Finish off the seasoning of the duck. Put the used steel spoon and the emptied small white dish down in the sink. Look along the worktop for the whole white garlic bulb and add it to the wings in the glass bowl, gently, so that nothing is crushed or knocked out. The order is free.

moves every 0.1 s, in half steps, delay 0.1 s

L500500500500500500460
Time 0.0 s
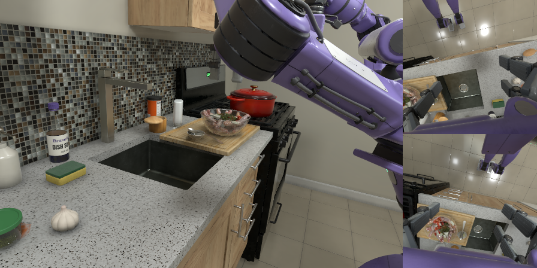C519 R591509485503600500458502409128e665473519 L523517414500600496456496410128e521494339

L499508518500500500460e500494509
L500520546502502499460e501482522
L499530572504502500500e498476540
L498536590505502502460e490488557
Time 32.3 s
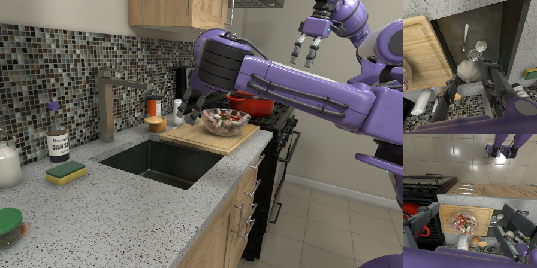C519 R601508508492599508443502418128e675493530 L496557482467593515455498411052e514506384

L544488592503524503500e523494573
L544490590501522502500
L542488591502522504500
L542492591503522503500
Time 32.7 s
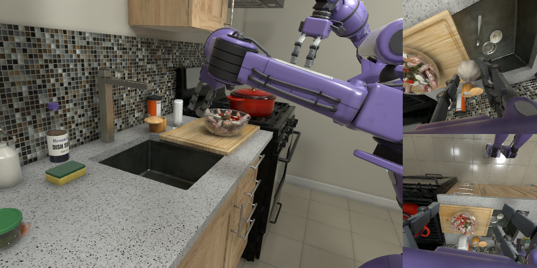C519 R601508508492599508443502418128e675493530 L505554503468593521440498420052e520505401

L542494591503522503500
L544500590502522504500e545502574
L546502591502522504500e552502574
L547504593503522503500e556510574
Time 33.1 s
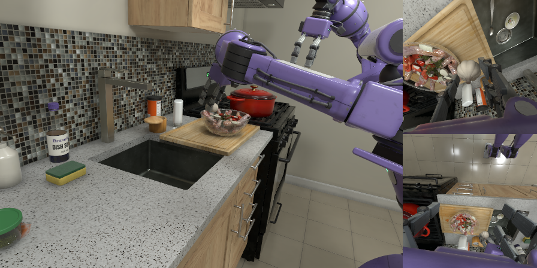C519 R601508508492599508443502418128e675493529 L515554524471592527427497431052e529506418

L549510592503522503500e562514573
L548512590503522503500
L543512584504520505500
L534510564502516504500
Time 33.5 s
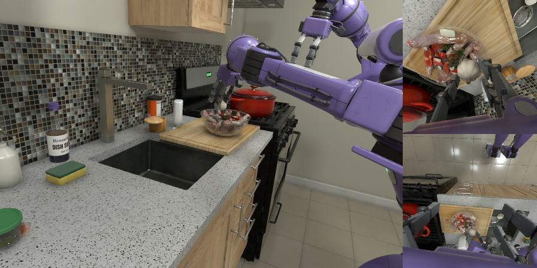C519 R601508508492599508443502418128e675493529 L526556544475591532417497444052e543509435

L523504542502510504500
L508500518
L500500504
hold
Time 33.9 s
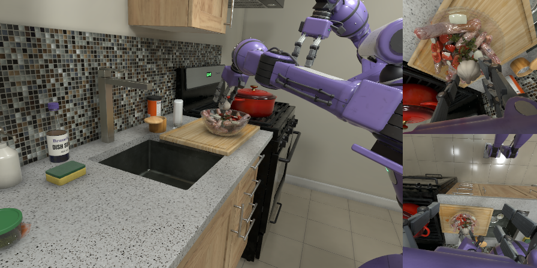C519 R601508508492599508443502418128e675493529 L531557552475590535414495450052e555511444

hold
hold
hold
hold
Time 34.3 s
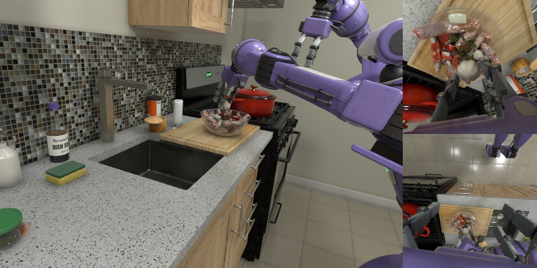C519 R601508508492599508443502418128e675493529 L531557552475590535414496450052e555511444

hold
hold
hold
hold
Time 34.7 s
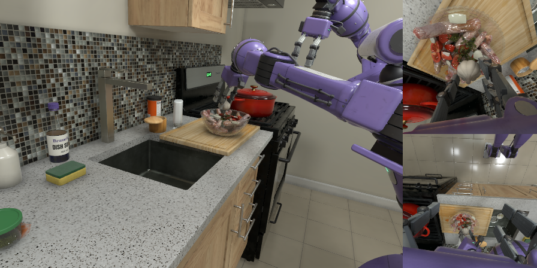C519 R601508508492599508443502418128e675493529 L531557552475590535414496450052e555511444

hold
hold
hold
hold
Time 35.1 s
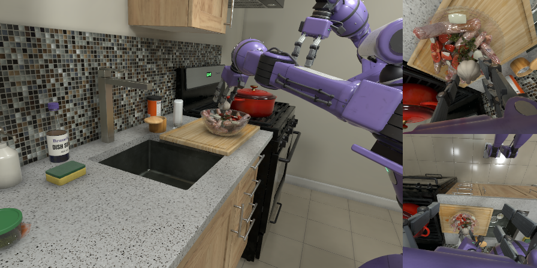C519 R601508508492599508443502418128e675493529 L531557552475590535414496450052e555511444

hold
hold
hold
hold
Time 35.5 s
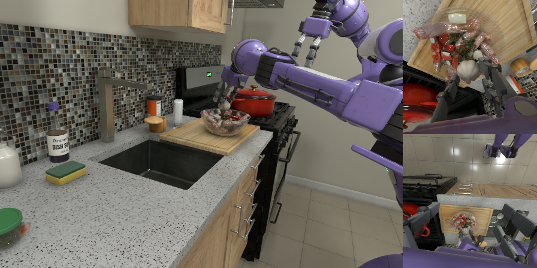C519 R601508508492599508443502418128e675493529 L531557552475590535414496450052e555511444

hold
hold
hold
hold
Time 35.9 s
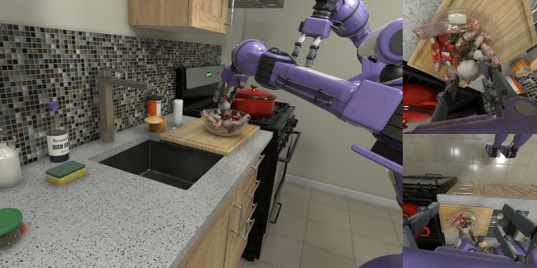C519 R601508508492599508443502418128e675493529 L531557552475590535414496450052e555511444

hold
L497520499
L495540498500502500500
L494538501
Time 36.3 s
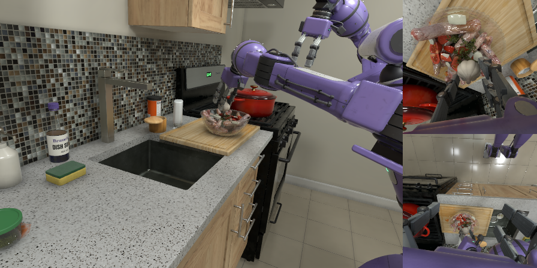C519 R601508508492599508443502418128e675493529 L530560552475590535414495450052e555512444

L496526500
L500518500
L500516500
L500510500
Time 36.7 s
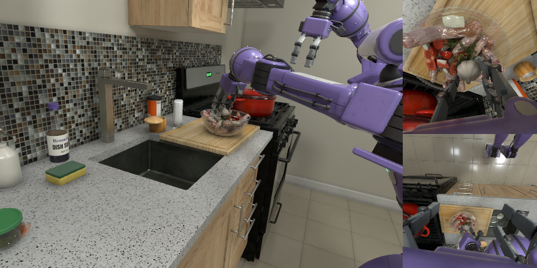C519 R601508508492599508443502418128e675493529 L530565552475590535413496450052e553516443

hold
hold
hold
hold
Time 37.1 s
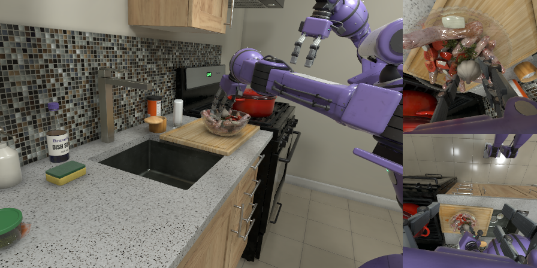C519 R601508508492599508443502418128e675493529 L530566552475590535413496450052e552516443

L500502500500500500515
hold
hold
hold
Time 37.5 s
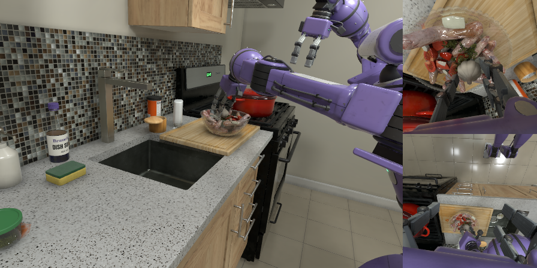C519 R601508508492599508443502418128e675493529 L530567552476590535413496450062e552517443

hold
L501486497
L504466494
L507450486
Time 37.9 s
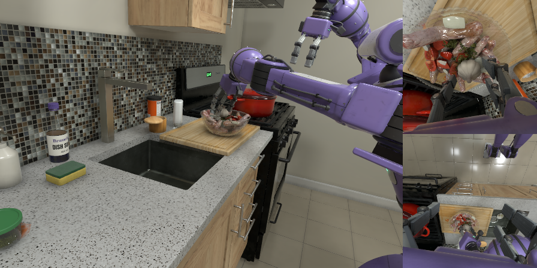C519 R601508508492599508443502418128e675493529 L530564551475590535413496450068e552516443

L512444477e477460477
L516440461e462454462
L522440440e446456445
L525442428e444456437
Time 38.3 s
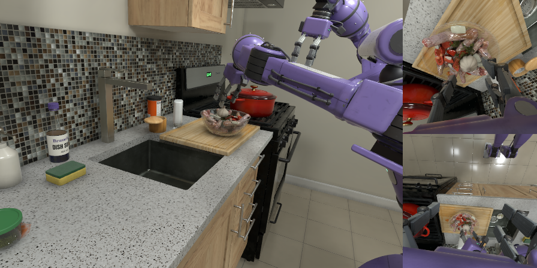C519 R601508508492599508443502418128e675493529 L533552544475590535413495450068e547508437

L529446422
L527456432
L521466447
L512480468
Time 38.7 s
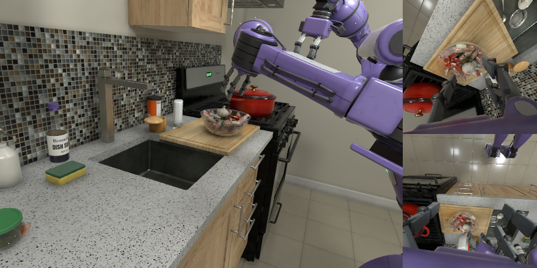C519 R601508508492599508443502418128e675493530 L539541529475590536413496450068e535499424

L503494488
hold
hold
R500500500
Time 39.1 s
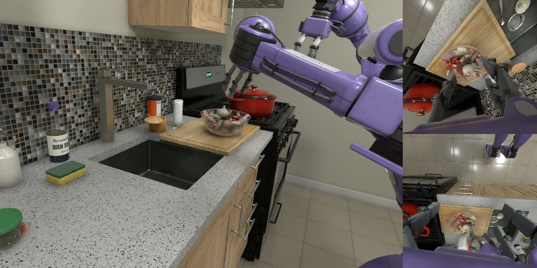C519 R601508508492599508443502418128e675493530 L540539526475590535413496450068e534498421

hold
hold
hold
hold
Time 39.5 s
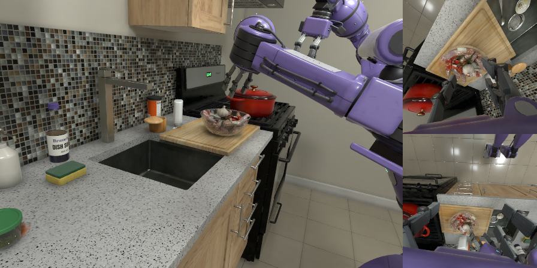C519 R601508508492599508443502418128e675493530 L540539526475590535413496450068e534498421

hold
hold
hold
hold
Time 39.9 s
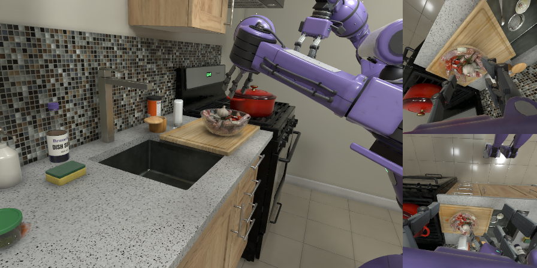C519 R601508508492599508443502418128e675493530 L540539526475590535413496450068e534498421

hold
hold
hold
hold
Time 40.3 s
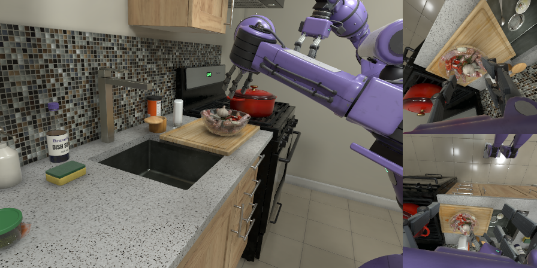C519 R601508508492599508443502418128e675493530 L540539526475590535413496450068e534498421

hold
hold
hold
hold
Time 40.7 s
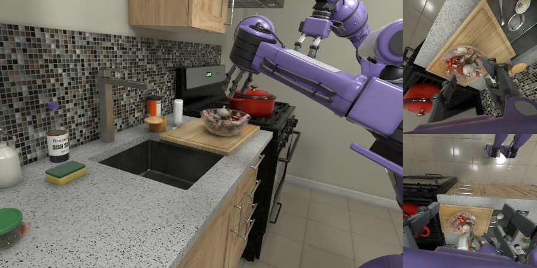C519 R601508508492599508443502418128e675493530 L540539526475590535413496450068e534498421

hold
hold
hold
hold
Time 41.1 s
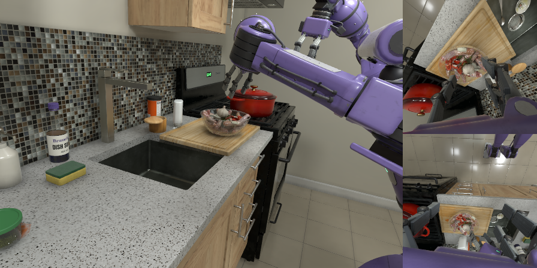C519 R601508508492599508443502418128e675493530 L540539526475590535413496450068e534498421

hold
hold
hold
hold
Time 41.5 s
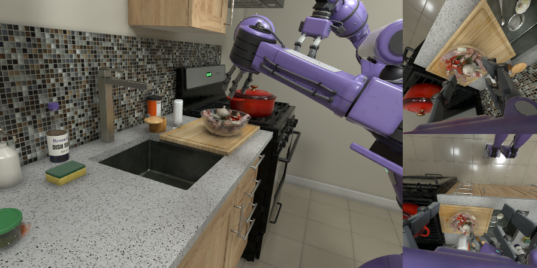C519 R601508508492599508443502418128e675493530 L540539526475590535413496450068e534498421

hold
hold
hold
hold
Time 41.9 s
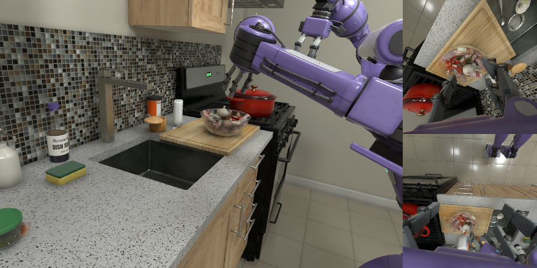C519 R601508508492599508443502418128e675493530 L540539526475590535413496450068e534498421

hold
hold
hold
hold
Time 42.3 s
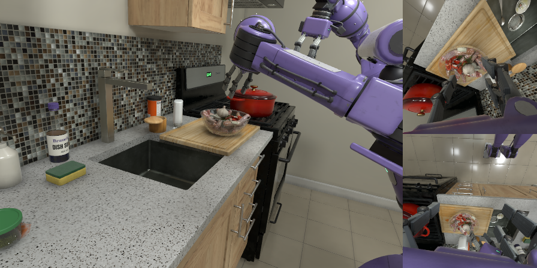C519 R601508508492599508443502418128e675493530 L540539526475590535413496450068e534498421

hold
hold
hold
hold
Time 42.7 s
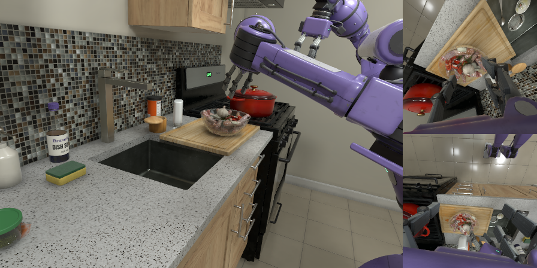C519 R601508508492599508443502418128e675493530 L540539526475590535413496450068e534498421

hold
hold
hold
hold
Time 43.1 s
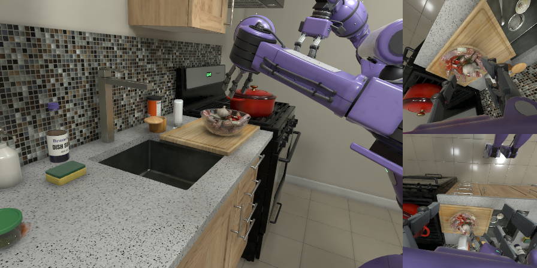C519 R601508508492599508443502418128e675493530 L540539526475590535413496450068e534498421

hold
hold
hold
hold
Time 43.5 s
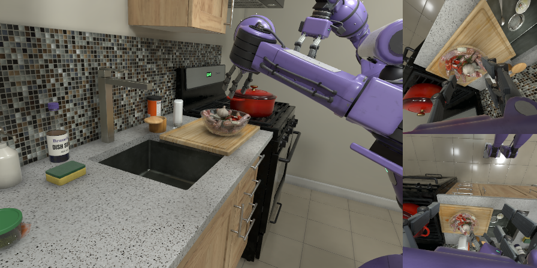C519 R601508508492599508443502418128e675493530 L540539526475590535413496450068e534498421

hold
hold
hold
hold
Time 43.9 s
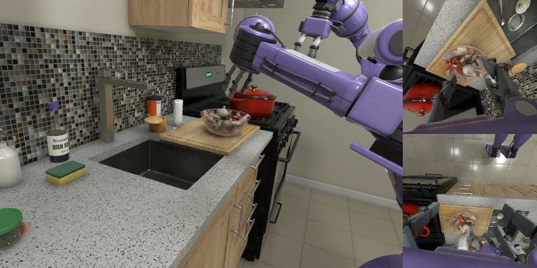C519 R601508508492599508443502418128e675493530 L540539526475590535413496450068e534498421

hold
hold
hold
hold
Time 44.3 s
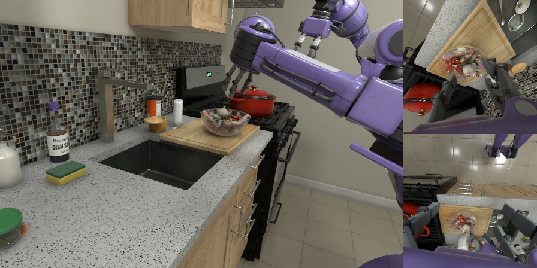C519 R601508508492599508443502418128e675493530 L540539526475590535413496450068e534498421

hold
hold
hold
hold
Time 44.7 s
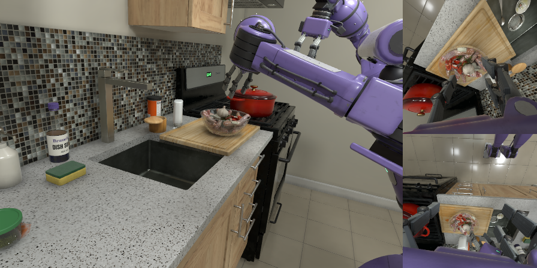C519 R601508508492599508443502418128e675493530 L540539526475590535413496450068e534498421

done
